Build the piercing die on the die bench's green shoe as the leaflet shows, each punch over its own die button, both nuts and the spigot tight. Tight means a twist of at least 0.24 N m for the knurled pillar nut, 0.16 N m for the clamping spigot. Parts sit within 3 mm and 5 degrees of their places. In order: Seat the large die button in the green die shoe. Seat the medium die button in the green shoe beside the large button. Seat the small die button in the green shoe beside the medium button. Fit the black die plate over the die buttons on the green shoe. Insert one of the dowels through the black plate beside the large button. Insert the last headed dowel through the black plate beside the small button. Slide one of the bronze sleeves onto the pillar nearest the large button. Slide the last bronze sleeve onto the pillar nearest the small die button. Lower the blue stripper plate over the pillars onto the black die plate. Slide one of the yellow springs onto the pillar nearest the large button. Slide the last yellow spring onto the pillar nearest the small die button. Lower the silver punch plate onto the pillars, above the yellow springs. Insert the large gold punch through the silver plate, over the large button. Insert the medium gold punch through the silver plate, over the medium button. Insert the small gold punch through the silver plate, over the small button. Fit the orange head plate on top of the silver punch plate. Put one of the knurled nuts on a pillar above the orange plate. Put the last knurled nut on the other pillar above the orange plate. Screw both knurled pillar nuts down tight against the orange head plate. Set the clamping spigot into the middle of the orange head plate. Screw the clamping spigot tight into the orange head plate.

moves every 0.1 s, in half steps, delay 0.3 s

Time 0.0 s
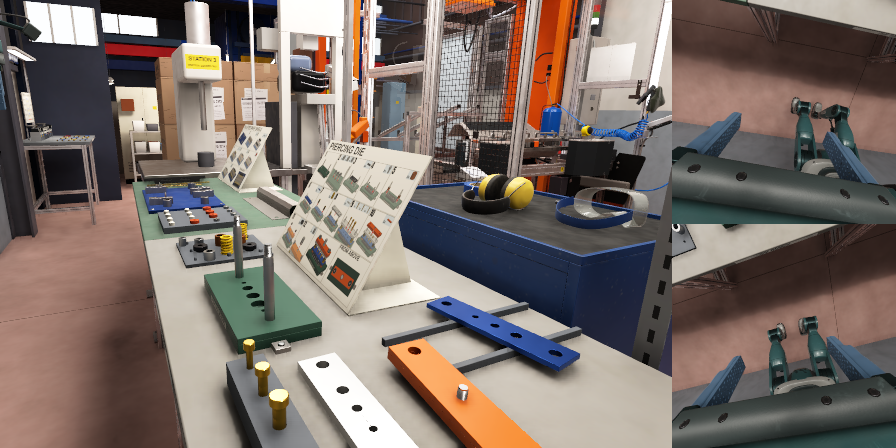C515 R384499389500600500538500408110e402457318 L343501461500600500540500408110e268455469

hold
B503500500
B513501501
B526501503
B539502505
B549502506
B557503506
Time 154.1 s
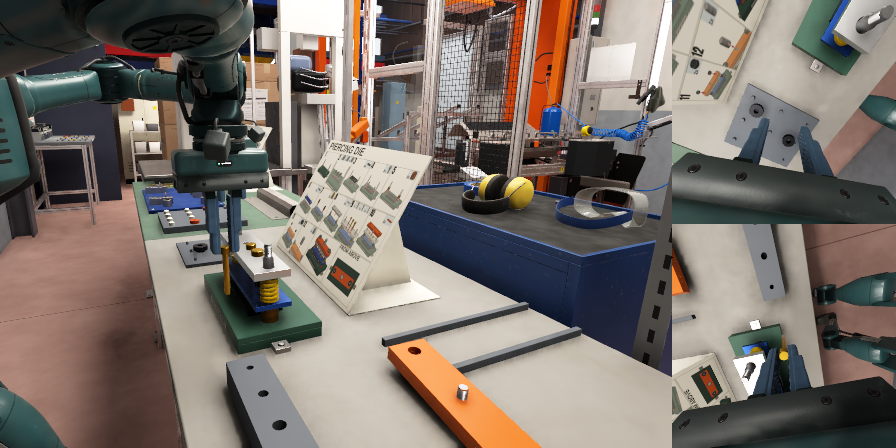C515 R466543388500600499410500457013e480479313 L447548484500600501426500433040e376485504

R500466606
R507466606
R512470599
R510492581
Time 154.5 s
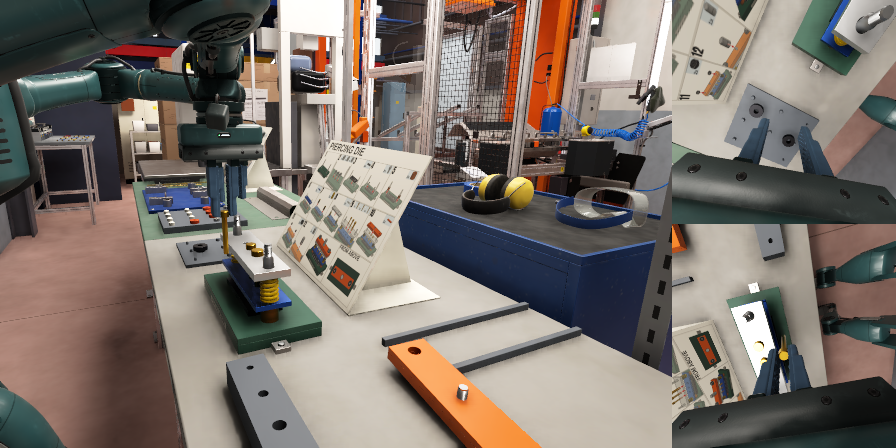C515 R462536410499600499410499457013e480475335 L447548484500600501426500433040e376485504

R507518557
R506534532
R505534511
R503524501
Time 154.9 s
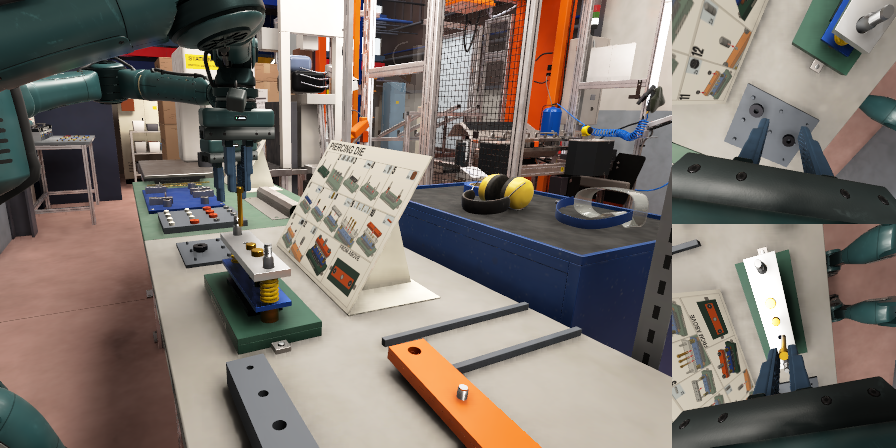C515 R464532429499600499410499457013e475474354 L447548484500600501426500433040e376485504

hold
hold
hold
R500502500
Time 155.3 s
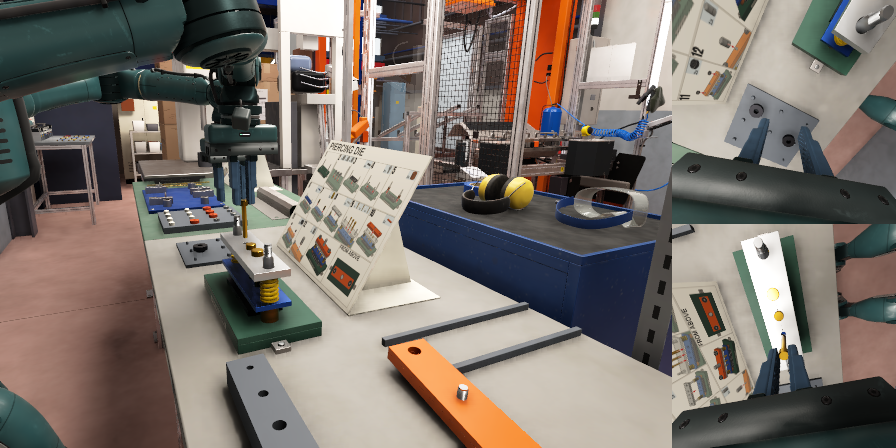C515 R465538431499600500410499457013e475477358 L447548484500600501426500433040e376485504

R501506497
R501510497501500502500
R502512499
R500512500
R500512500
R500510500
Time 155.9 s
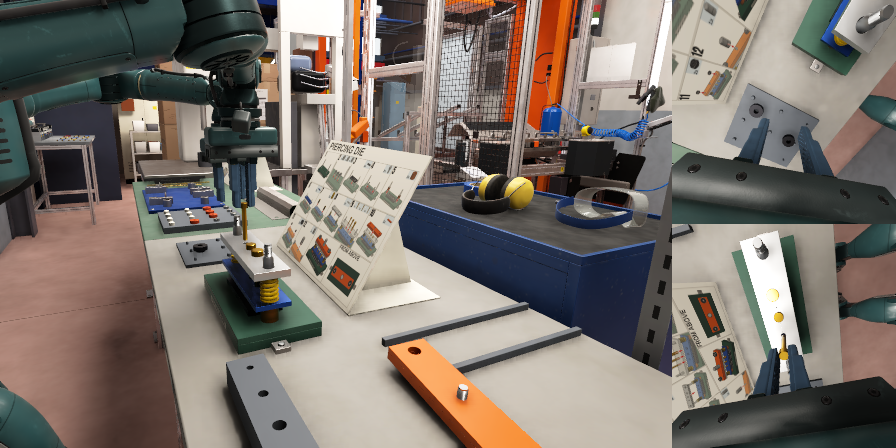C515 R465539431499600500410499457013e475478357 L447548484500600501426500433040e376485504

R500510500
R500512500
R500512500
R500512500
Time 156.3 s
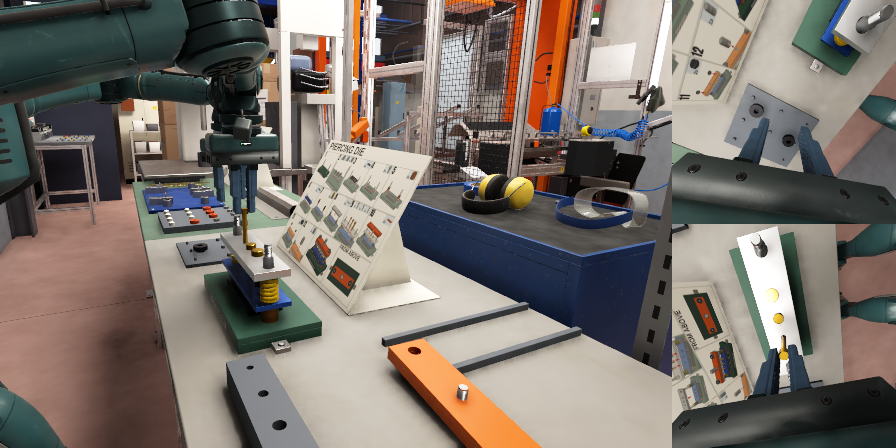C515 R465541431499600500410499457013e476479357 L447548484500600501426500433040e376485504

R500512500
R500512500
R500510500
R500510500
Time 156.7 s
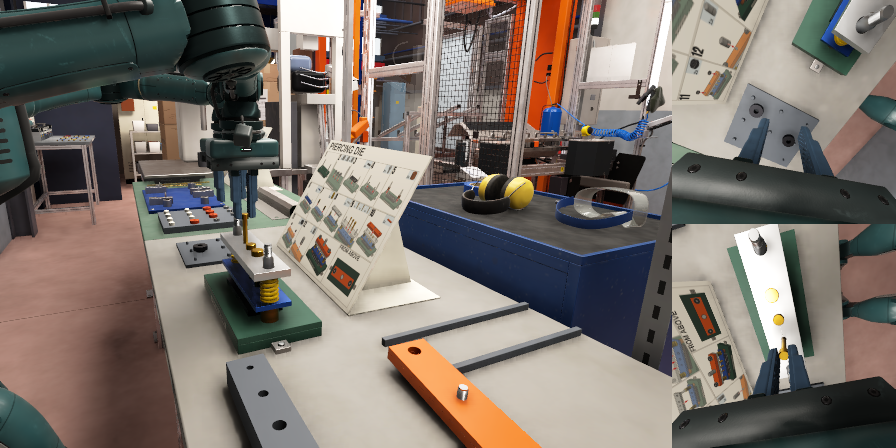C515 R465544431499600500410499457013e476481358 L447548484500600501426500433040e376485504

R500512500
R500512500
R500512500
R500510500
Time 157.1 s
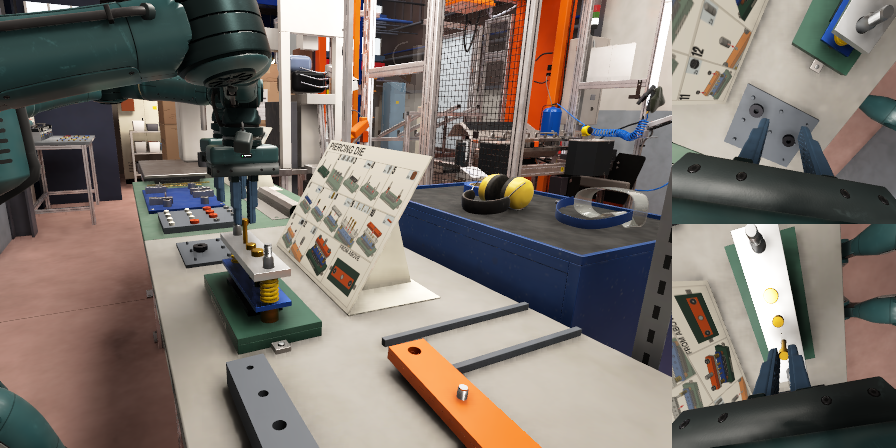C515 R465546431499600500410499457013e476482358 L447548484500600501426500433040e376485504

R500512500
R500512500
R500512500
R500510500
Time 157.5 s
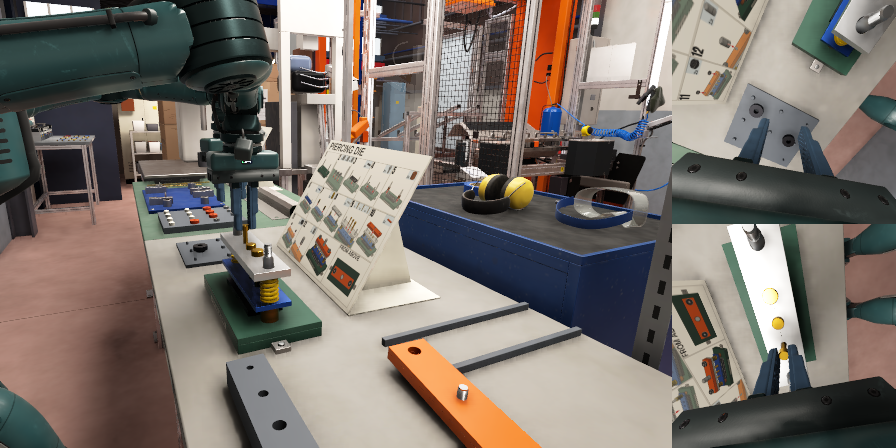C515 R465548431499600500410499457013e476483358 L447548484500600501426500433040e376485504

R500510500
R500512500
R500512500
R500512500
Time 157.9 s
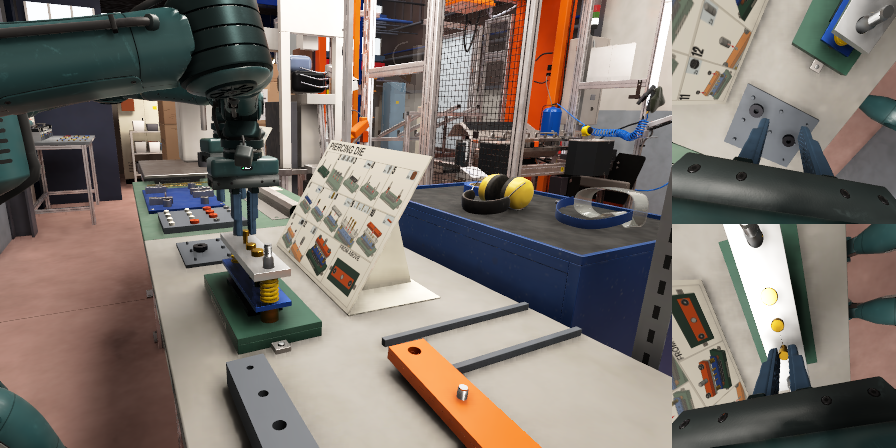C515 R465551431499600500410499457013e477484358 L447548484500600501426500433040e376485504

R500510500
R498508501
hold
hold
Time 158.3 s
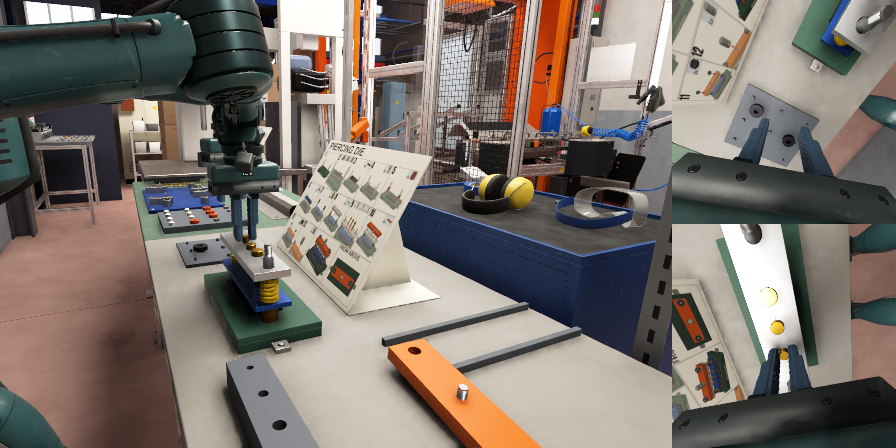C515 R465553431499600500410499457013e477486358 L447548484500600501426500433040e376485504

hold
R500502500500500500512
hold
hold
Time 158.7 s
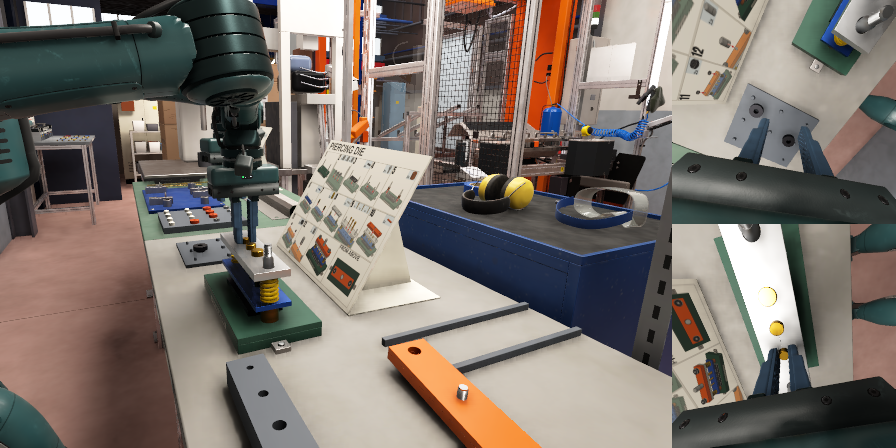C515 R465554431499600500410499457013e477486359 L447548484500600501426500433040e376485504

hold
R500490500
R500476500
R505454497500500500540
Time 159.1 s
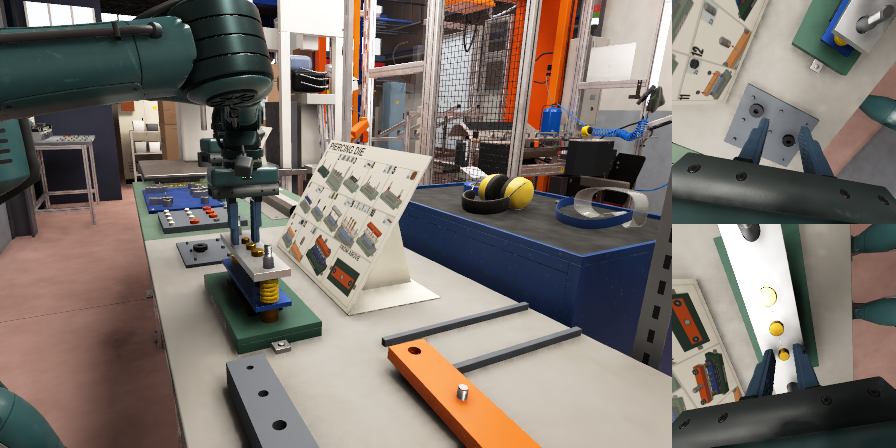C515 R465555431499600500410499457025e477486359 L447548484500600501426500433040e376485504

R514432492500500500540e497460483
R534430479502502499540
R558450461503502501536
R577480450
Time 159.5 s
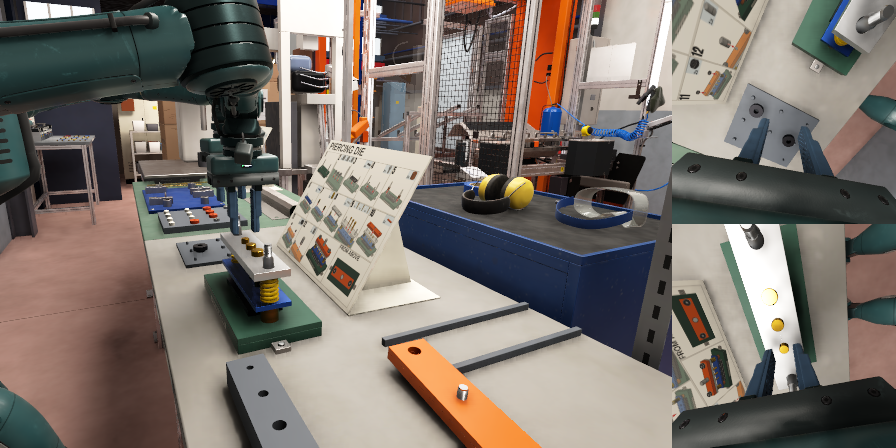C515 R465548431499600500410499457030e477484358 L447548484500600501426500433040e376485504

R587504444
R588518441500502500500
R588522441
R587522439
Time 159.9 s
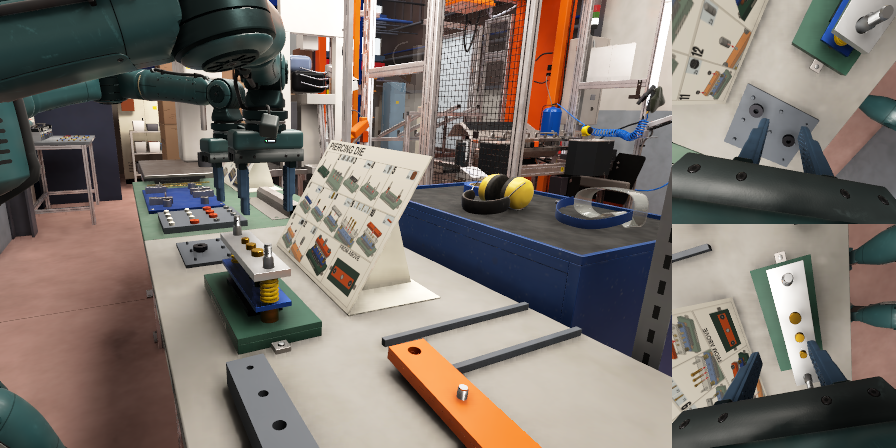C515 R478539423498600502410499457066e478479349 L447548484500600501426500433040e376485504

R583522437502500499500
R583522432
R580522427
R576522425501502502500
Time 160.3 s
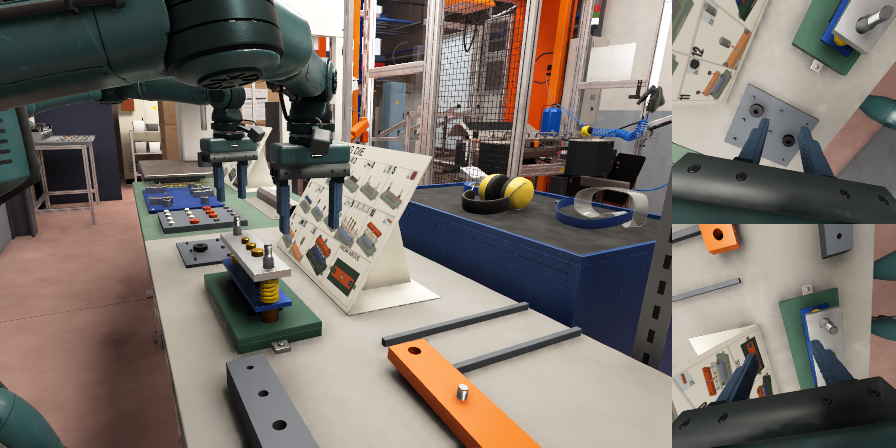C515 R496544410498600502409499458071e482483337 L447548484500600501426500433040e376485504

R572520423e499514449
R568520420502502499500e498510452
R566520417e497512453
R561522413502500499500e497512457
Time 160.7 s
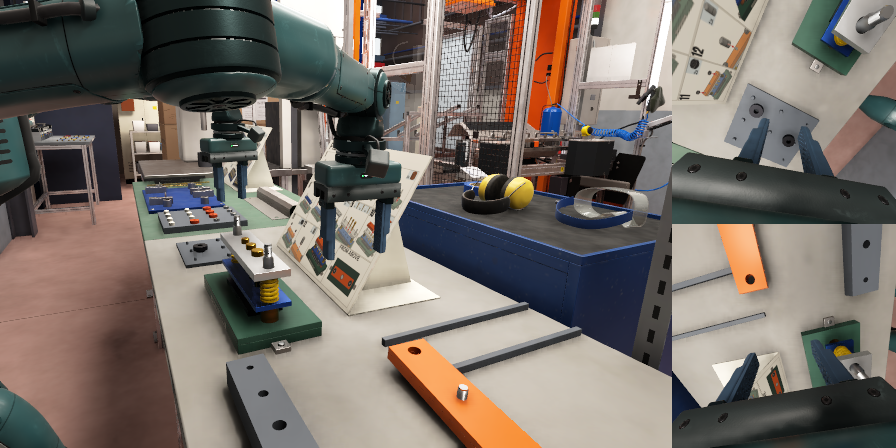C515 R512548395497600504409499459071e483487326 L447548484500600501426500433040e376485504

R560522411
R560520411
R558520412500502500500
R552530421501502502500
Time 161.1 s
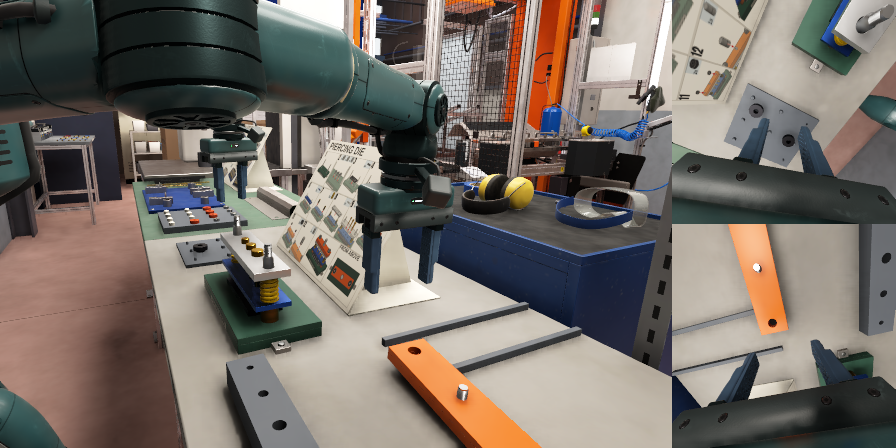C515 R526553377498600505409500459071e482490317 L447548484500600500426500433040e376486504

R541544437
R526552458
R512546481
R504530495
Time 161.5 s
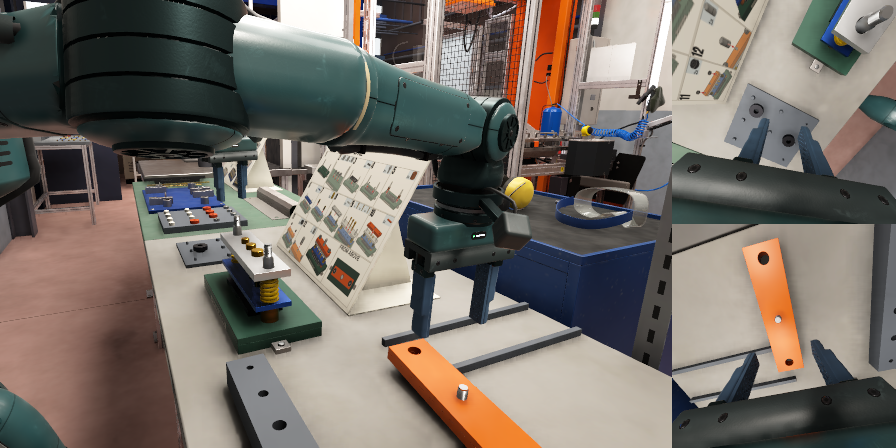C515 R537558360497600507408500460071e481494310 L447548484500600501426500433040e376486504

R501514502
hold
R498500501502500499500
hold
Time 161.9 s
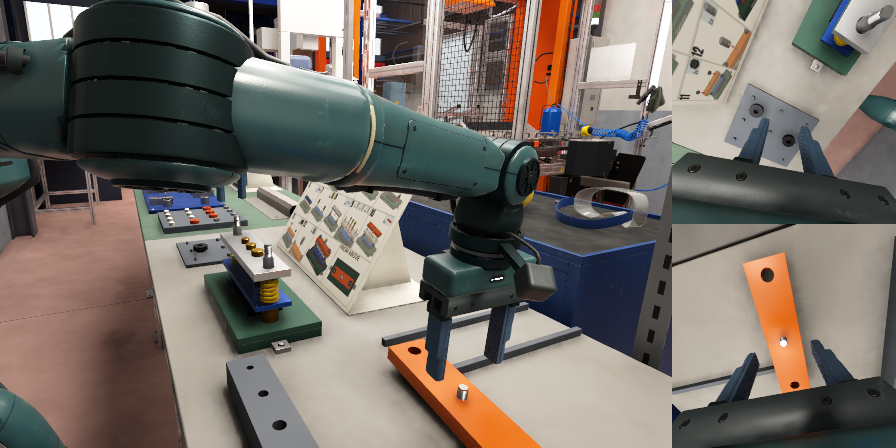C515 R540567356497600507408500460071e482498310 L447548484500600501426500433040e376486504

hold
hold
R501512502
R501526502
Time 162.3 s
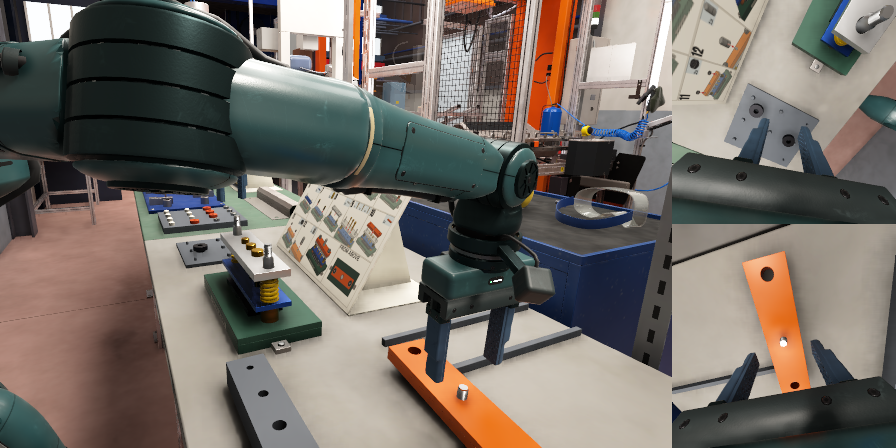C515 R540567357498600507408501460071e481499310 L447548484500600501426500433040e376486504

R500540500
R500546500
R500544500
R500534500
R500518500
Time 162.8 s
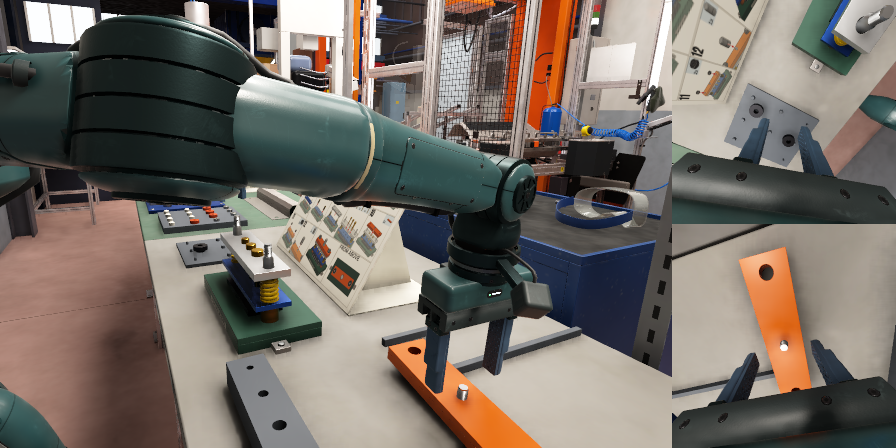C515 R540571357497600507408501460071e482501310 L447548484500600501426500433040e376486504

hold
hold
R500500500500500500472
hold
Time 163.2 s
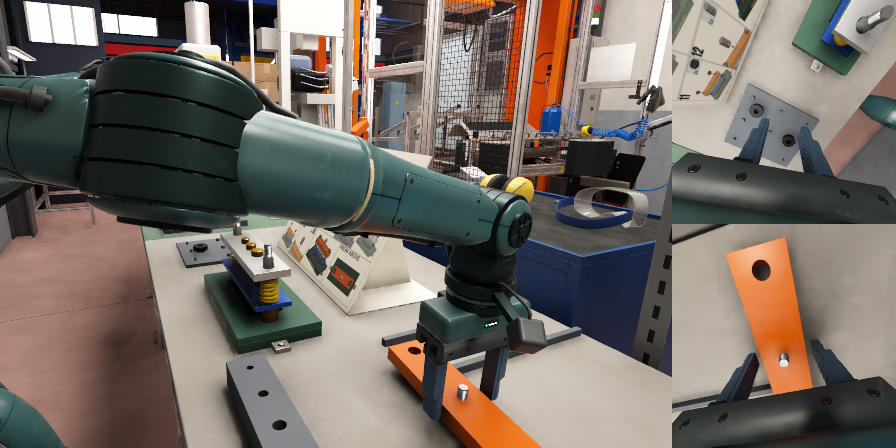C515 R540579357497600507408500460071e482504312 L447548484500600501426500433040e376486504

hold
hold
hold
hold
R500496500
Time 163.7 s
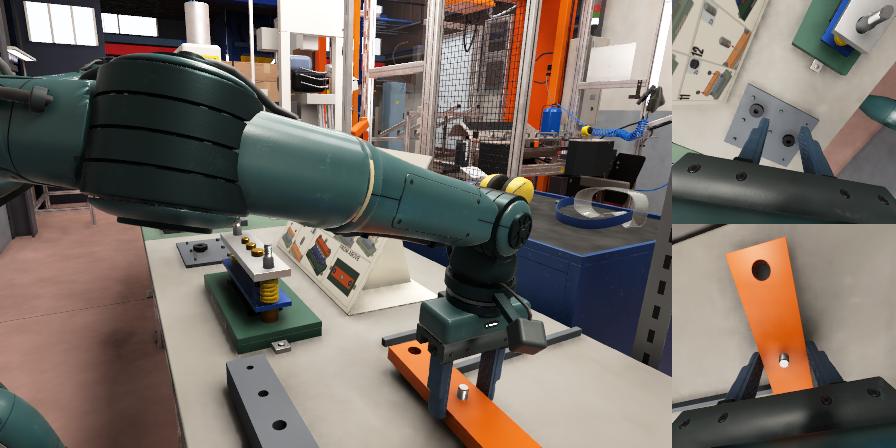C515 R540579357497600507408500460056e482504312 L447548484500600501426500433040e376486504

R500484500
R498464504
R492434517499500498500
R478412533
R462420556e502458503
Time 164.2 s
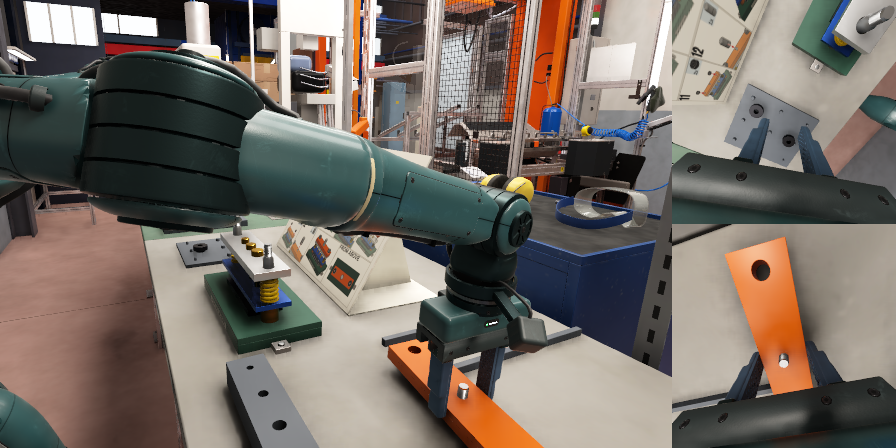C515 R540577357497600507408500460056e482504312 L447548484499600501426500433040e376486504

R449440577498500501500e502460518
R440458589498498501500
R440462589497498499500
R439458587
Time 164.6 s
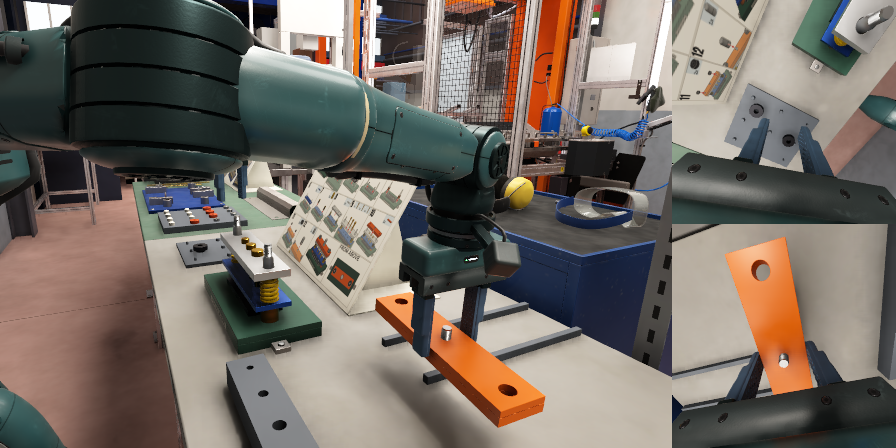C515 R534562365498600506408501460056e482497310 L447547484500600501426500433040e376485504

R433460586
R431462583500498500500
R427462580497498499500
R422458576
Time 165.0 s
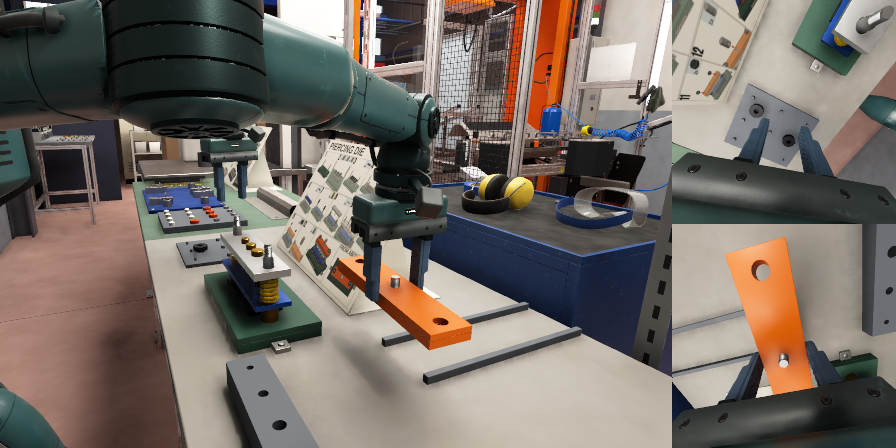C515 R521555383498600504409500459056e483491317 L447548484499600501426500433040e376486504

R419460571e497470544
R418462565500498500500e494468544
R414462563
R409462559497498499500
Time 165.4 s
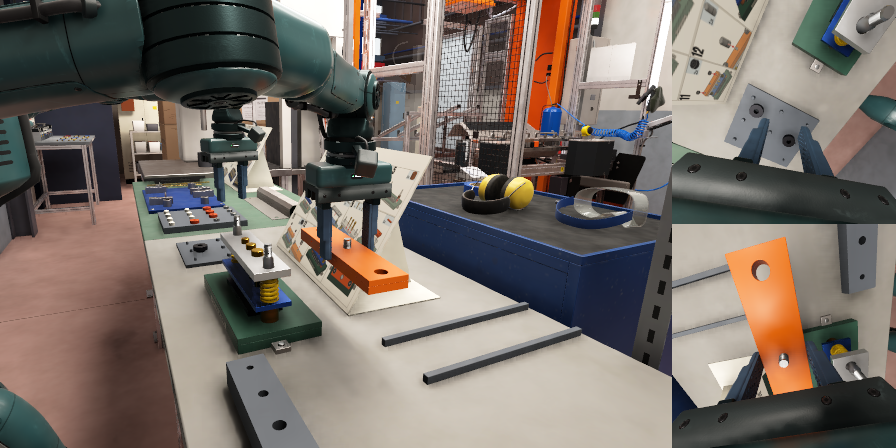C515 R506547400499600503409500459056e483487327 L447548484499600501426500433040e376486504

R407460555
R407460555498498501500
R412466552
R428488543500498500500
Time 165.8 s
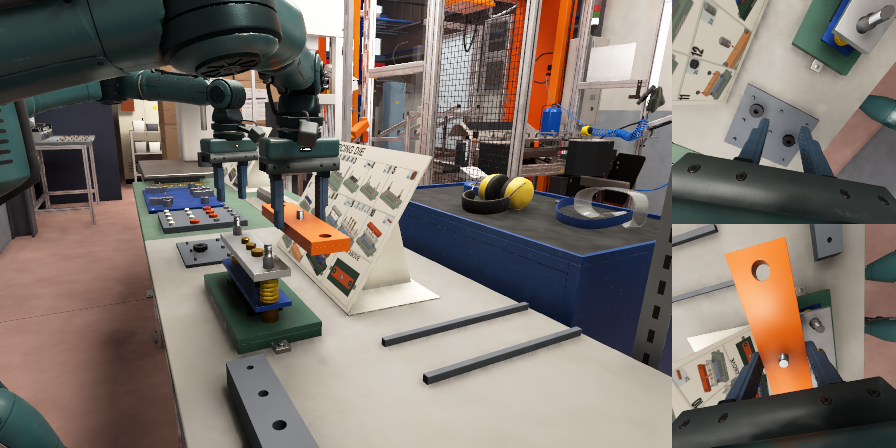C515 R488540412500600501409500458056e481481336 L447548484499600501426500433040e376485504

R448512530499498498500
R470530516
R490532506
R499520498
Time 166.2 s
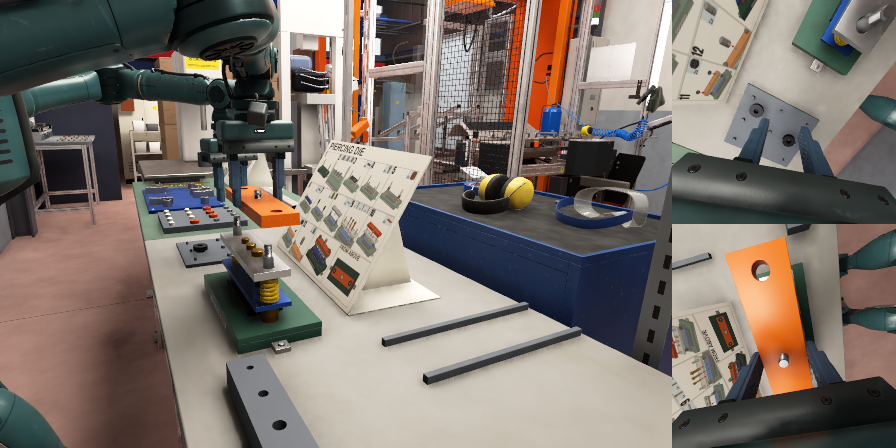C515 R471536422500600500410500457056e478477347 L447548484500600501426500433040e376485504

hold
hold
hold
R500498500
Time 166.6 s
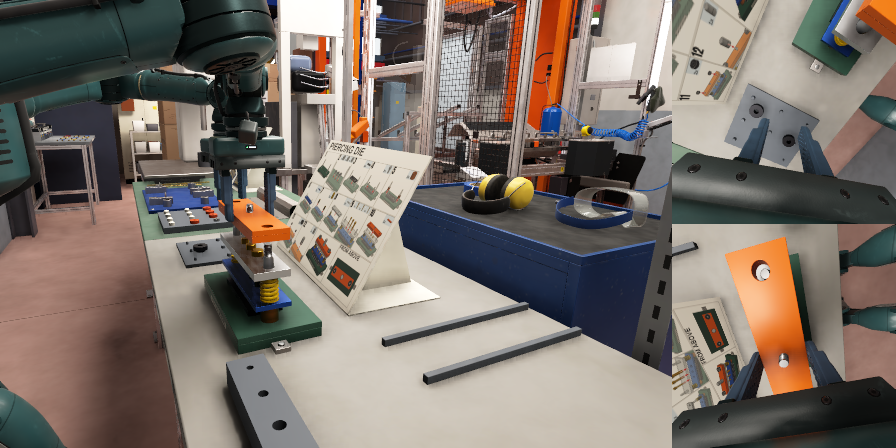C515 R469542423500600500410500456056e478479350 L447548484499600501426500433040e376485504

R500506500
R500514500
R500520500
R498522501
R497522499
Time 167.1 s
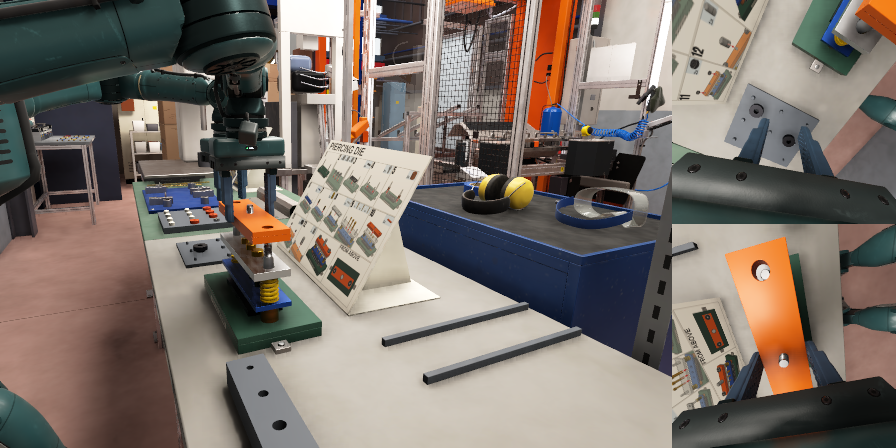C515 R469543423500600500410500457056e478480350 L447548484500600501426500433040e376485504

R499522498
R502520499
R500518500
R498514501
